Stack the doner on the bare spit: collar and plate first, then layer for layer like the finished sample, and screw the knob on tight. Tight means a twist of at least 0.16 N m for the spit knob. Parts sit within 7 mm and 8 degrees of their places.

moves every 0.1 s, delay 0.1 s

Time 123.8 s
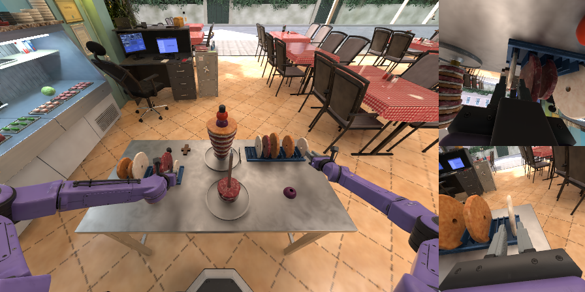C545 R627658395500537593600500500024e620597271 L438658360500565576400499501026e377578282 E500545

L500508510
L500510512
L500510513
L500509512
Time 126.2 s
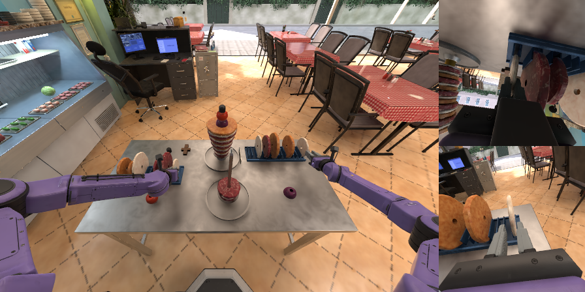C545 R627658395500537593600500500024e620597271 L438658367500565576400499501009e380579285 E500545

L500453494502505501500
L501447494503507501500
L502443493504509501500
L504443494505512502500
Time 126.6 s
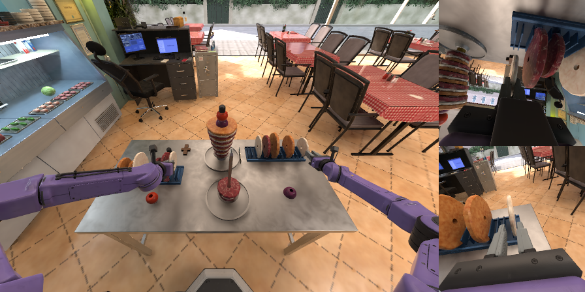C545 R627658395500537593600500500024e620597271 L438640364504563578400498508009e375572278 E500545

L507447495506514502500
L512457496507515502500
L516466496509516501500
L519474497510518501500
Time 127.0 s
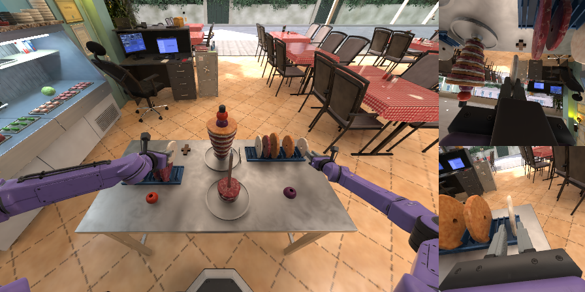C545 R627658395500537593600500500024e620597271 L442622363517557581403494525009e370569268 E500545

L520479497510519501500
L520481496510520501500
L520481495510520500500
L520481494510519500500
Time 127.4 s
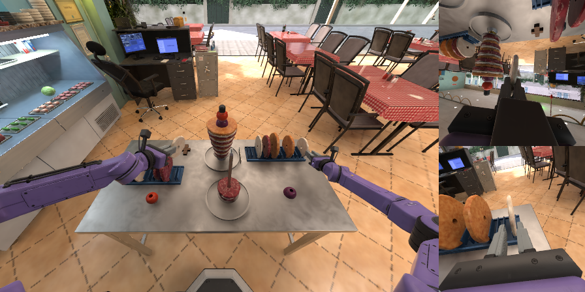C545 R627658395500537593600500500024e620597271 L449614361537547581412488547009e368570263 E500545

L520481494510519501500
L521482493510519501500
L522482493510520501500
L522483493510520500500
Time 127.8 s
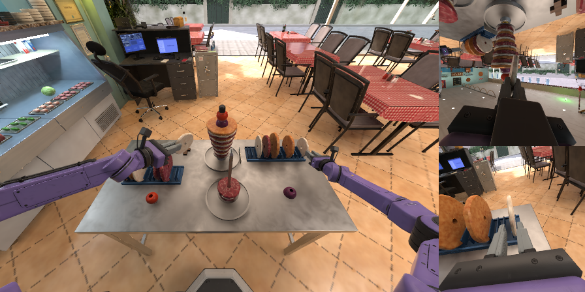C545 R627658395500537593600500500024e620597271 L457607359556537574426480565009e367570261 E500545

L521482493510519501500
L519483493511518501500
L518484494513516502500
L516487495515514503500
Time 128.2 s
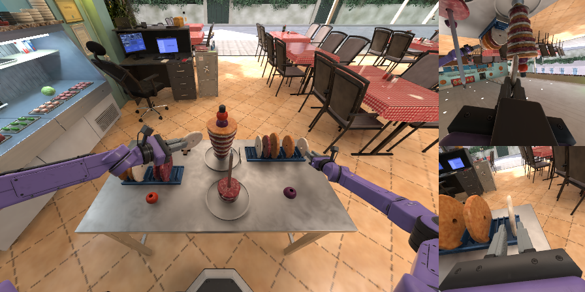C545 R627658395500537593600500500024e620597271 L465600357572529563444469577009e369563263 E500545

L515489495517512504500
L513490495518511504500
L512491495518510504500
L512491495518510504500
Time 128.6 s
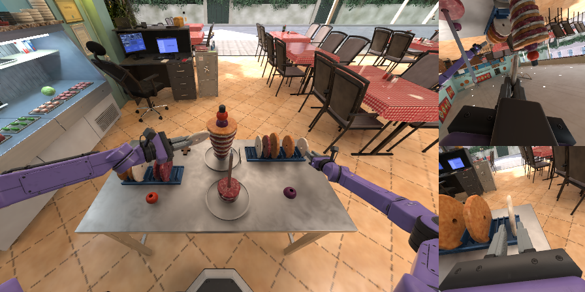C545 R627658395500537593600500500024e620597271 L471596355580520556459450576009e370564265 E500545

L512491495519511504500
L512491495519511504500
L511491495519510504500
L512492495518510503500
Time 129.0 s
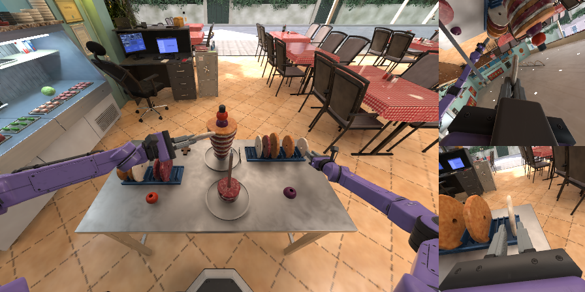C545 R627658395500537593600500500024e620597271 L476593353587511548472430566009e370567267 E500545

L512492495518510503500
L513492495518510504500
L513492495519510504500
L513492495519510504500
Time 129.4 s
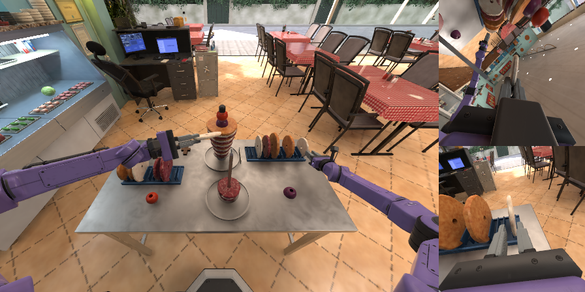C545 R627658395500537593600500500024e620597271 L480589351592505539484415551009e371568271 E500545

L513493495519510504500
L512492494518510504500
L512492493518510504500
L513492493518510504500
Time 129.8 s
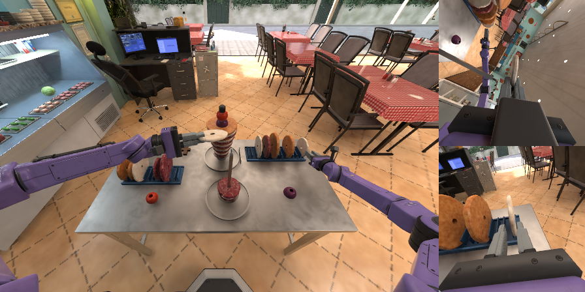C545 R627658395500537593600500500024e620597271 L485586349596502527494405530009e374568275 E500545

L515494492518510503500
L518497489516509502500
L521501486513508501500
L523505483510507500500
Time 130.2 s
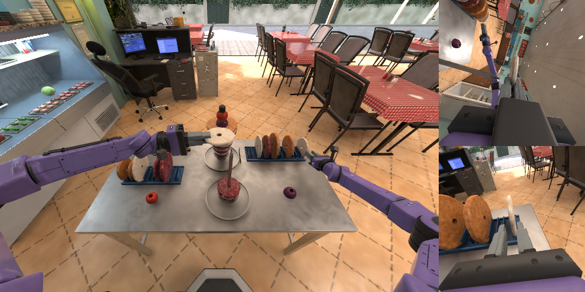C545 R627658395500537593600500500024e620597271 L492584346599501515500400509009e377567279 E500545

L523507482508506500500
L520507484505504499500
L514505489503503499500
L508504494
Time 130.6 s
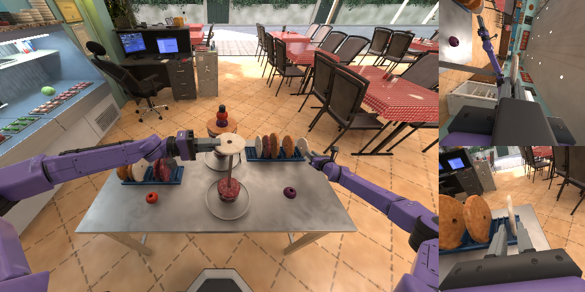C545 R627658395500537593600500500024e620597271 L500587340600500508500400499009e380569284 E500545

hold
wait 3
L500500500
L500502499
L500505499
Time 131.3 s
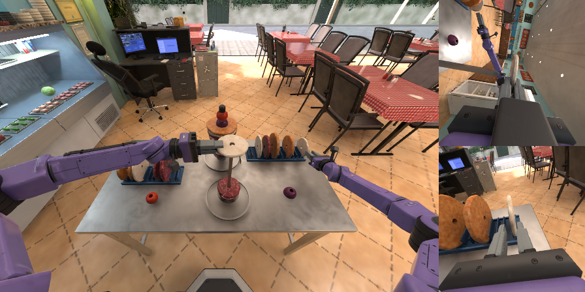C545 R627658395500537593600500500024e620597271 L501588339600500507500400499009e380570285 E500545

L500511499
L500515500
L500519501
L500521501
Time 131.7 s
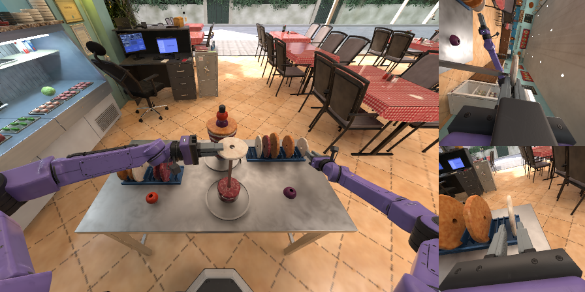C545 R627658395500537593600500500024e620597271 L501591339600500508500400499009e380572285 E500545

L500522500
L500523499
L500526500
L500531500
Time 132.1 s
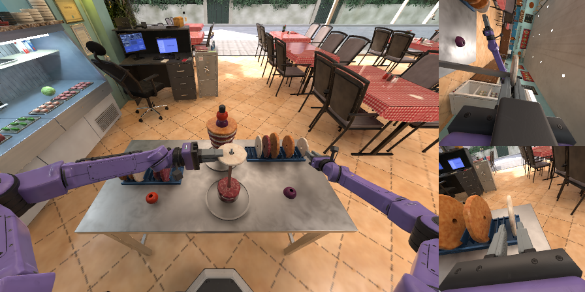C545 R627658395500537593600500500024e620597271 L501599339600500508500400499009e381576286 E500545

L500536500
L499540500
L499542499
L500543499
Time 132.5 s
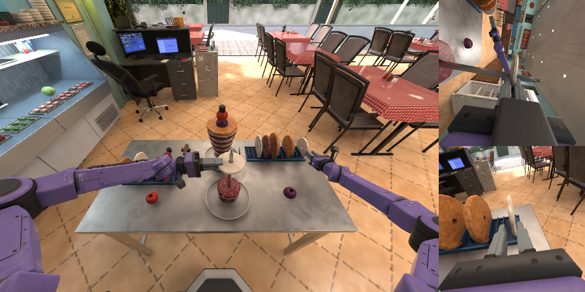C545 R627658395500537593600500500024e620597271 L501612339600500507500400499009e383582288 E500545

L500544500
L500545500
L499545500
L500544500
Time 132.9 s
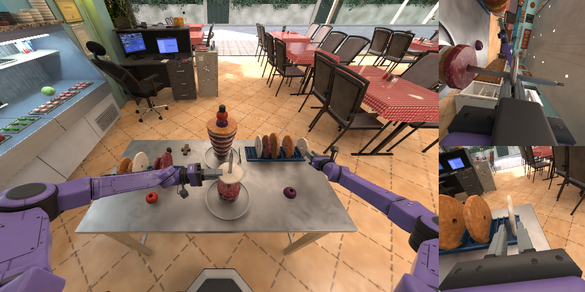C545 R627658395500537593600500500024e620597271 L501629339600499507500400499009e386591290 E500545

L500540500
L500535500
L499526500
L499518500
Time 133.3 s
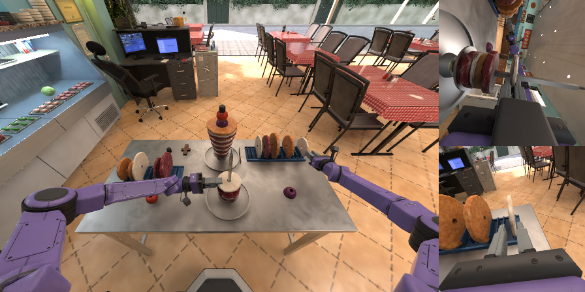C545 R627658395500537593600500500024e620597271 L501644339600499507499400499009e390599292 E500545

L500509499
L500504499
L500501500
hold
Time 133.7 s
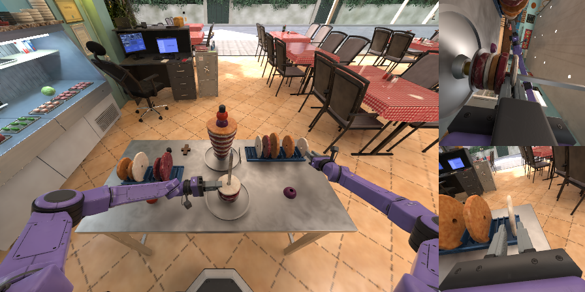C545 R627658395500537593600500500024e620597271 L501649339600499507500400499009e392602292 E500545

hold
hold
L500498500500500500508
L500497499
L500497499
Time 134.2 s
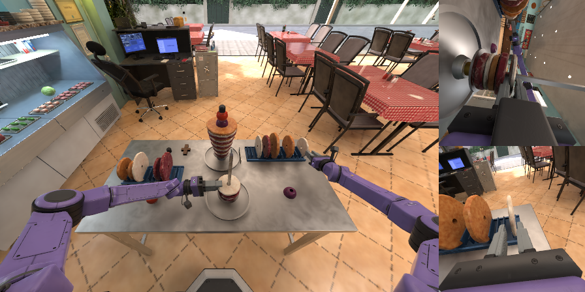C545 R627658395500537593600500500024e620597271 L501649339600500507500400499017e392602292 E500545

hold
L498499500
L495500500
L490500499
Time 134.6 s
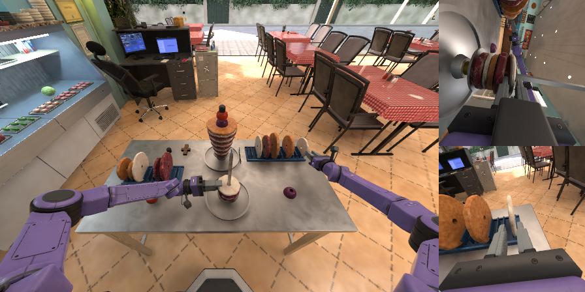C545 R627658395500537593600500500024e620597271 L501648339600500508500400499017e391601292 E500545

L485500498
L482500498
L482500498
L487500499
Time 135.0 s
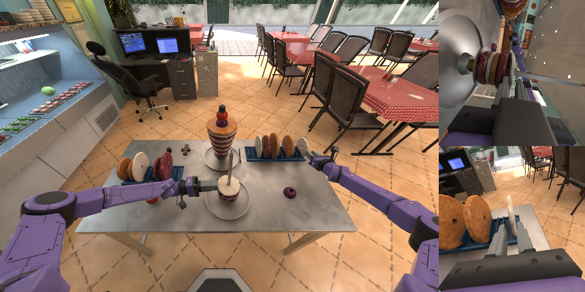C545 R627658395500537593600500500024e620597271 L495649338600500508500400499017e389600290 E500545

L492499499
hold
hold
L499500500
hold
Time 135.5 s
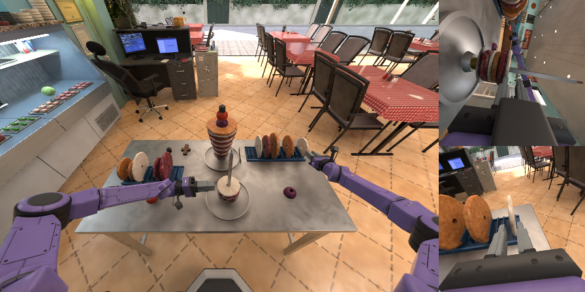C545 R627658395500537593600500500024e620597271 L492648338600500507500400499017e387599288 E500545

hold
L499499501501499501500
L498497502502498502504
L495492504504496505500
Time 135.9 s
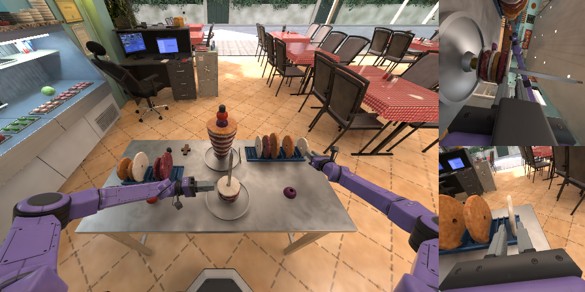C545 R627658395500537593600500500024e620597271 L492648338600500508500400499017e387599288 E500545

L492488506507495507507
L488483508509493510500
L484481510510491512500
L479481511511491515500
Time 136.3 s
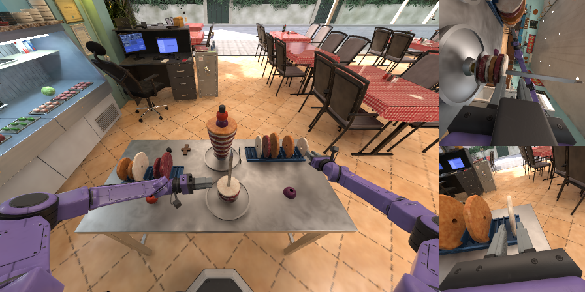C545 R627658395500537593600500500024e620597271 L489644340599507514509401491026e382594285 E500545

L474483512511492516500
L467487513509493518500
L461490513508494518505
L458492513507495519500
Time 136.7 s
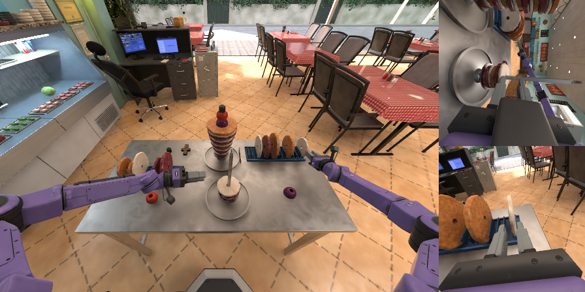C545 R627658395500537593600500500024e620597271 L480638345593524527530407480026e375584279 E500545

L457493513507495520497
L457494513507495520500
L457494512507495520500
L457493511506495520500
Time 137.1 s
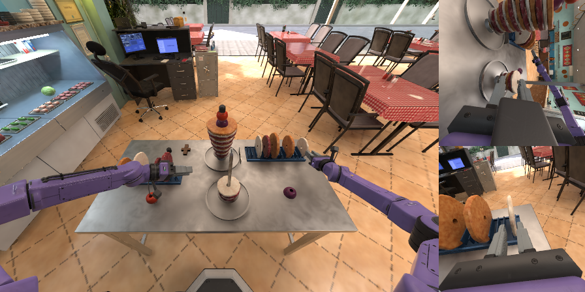C545 R627658395500537593600500500024e620597271 L464635350582543537553420474028e372572272 E500545

L457492511506495520500
L456492512506495520500
L455494512506495521500
L453495513504495521500
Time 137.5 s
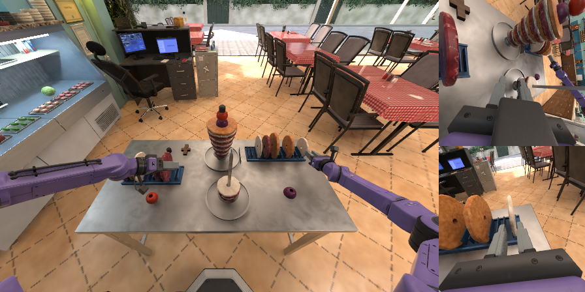C545 R627658395500537593600500500024e620597271 L448633354567558546573438472028e372558267 E500545

L451496513500495520500
L450499514495495518500
L449502513490496517500
L449504513486496516500
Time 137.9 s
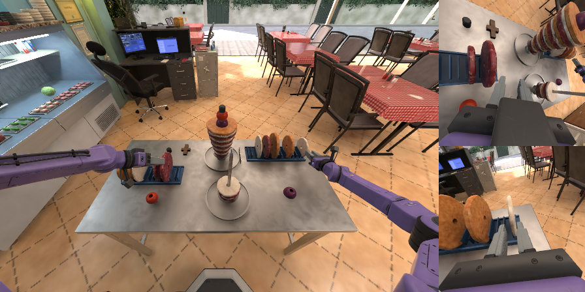C545 R627658395500537593600500500024e620597271 L431631359548571551587458476028e378544266 E500545

L450504513485496515500
L450504513484496515500
L451503513484496515500
L450502513483496515500
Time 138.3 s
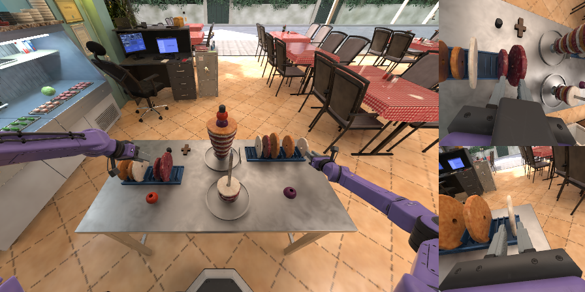C545 R627658395500537593600500500024e620597271 L412633363531587539595472486028e389536273 E500545

L450502513484496515500
L452503512484496515500
L456505512486496514500
L465512510488497511500
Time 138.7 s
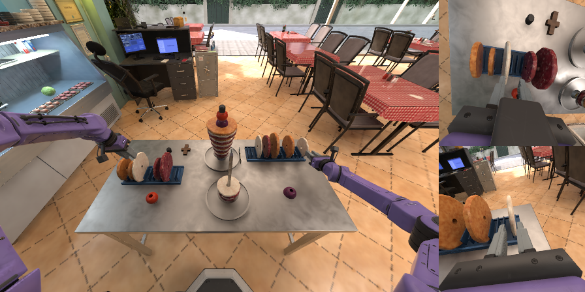C545 R627658395500537593600500500024e620597271 L393634368512597521599488495028e398538284 E500545

L475520508492498508500
L486527506
L493530505498500503500
L497530503
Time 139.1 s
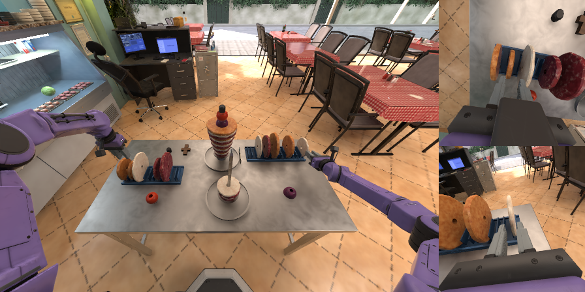C545 R627658395500537593600500500024e620597271 L383640371501600510600499499028e402547293 E500545

L499526502
L500518501
L500510500
L500504500
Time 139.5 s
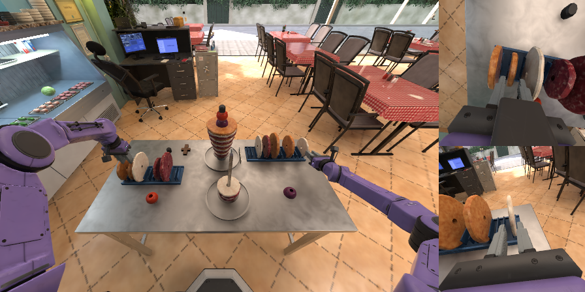C545 R627658395500537593600500500024e620597271 L382650372500600509600500499028e402553297 E500545

hold
hold
L500501500
L500502500500500500503
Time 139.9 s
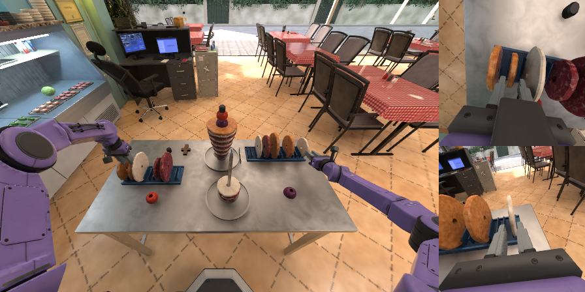C545 R627658395500537593600500500024e620597271 L382651372500600509600500499028e402554297 E500545

L500506500
L500510501500500500496
L500514501
L500515501
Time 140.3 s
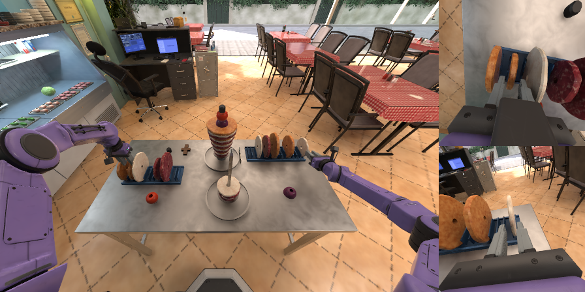C545 R627658395500537593600500500024e620597271 L382654373500600509600500499027e402555298 E500545

L500516501
L500515501
L500512501
L500507501
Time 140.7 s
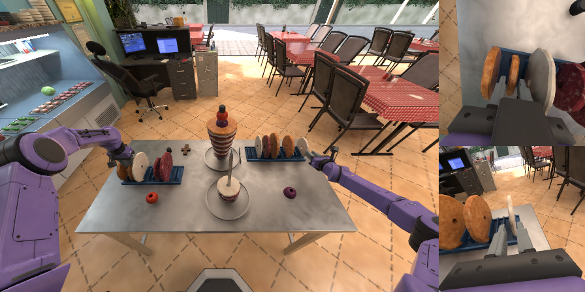C545 R627658395500537593600500500024e620597271 L382660373500600509600500499027e402559300 E500545

L500503500
hold
hold
L500500500500500500495
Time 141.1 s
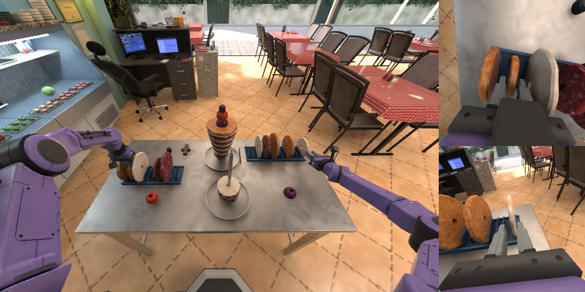C545 R627658395500537593600500500024e620597271 L382661373500600509600500499027e402561300 E500545

L500500500
L500500500500500500495
hold
L500500500500500500495
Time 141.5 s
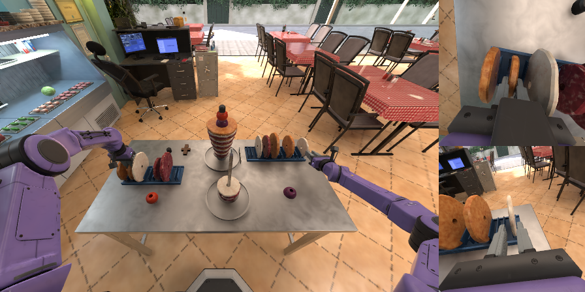C545 R627658395500537593600500500024e620597271 L382661373500600509600500499017e402561300 E500545

hold
L500500500500500500495
hold
L500500500500500500495
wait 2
L500498500
L499496499
L499488498
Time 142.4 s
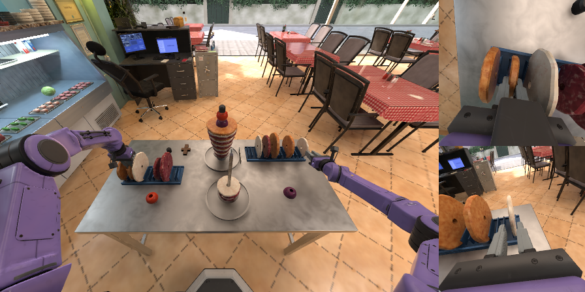C545 R627658395500537593600500500024e620597271 L382661373500600509600500499016e402561300 E500545

L499481497
L500471496501500500500
L500465495502501500500
L501456495504502499500
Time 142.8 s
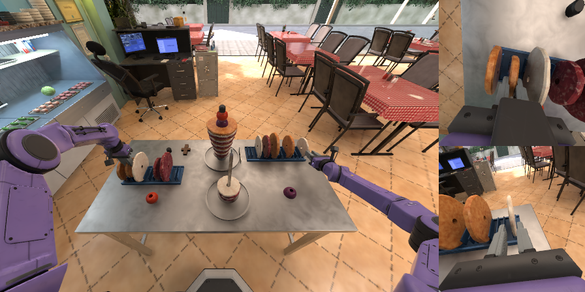C545 R627658395500537593600500500024e620597271 L382653372500600510600500499016e402556298 E500545

L501449494505504499500
L501444493506505499500
L502443492507506498500
L508447494509506496500
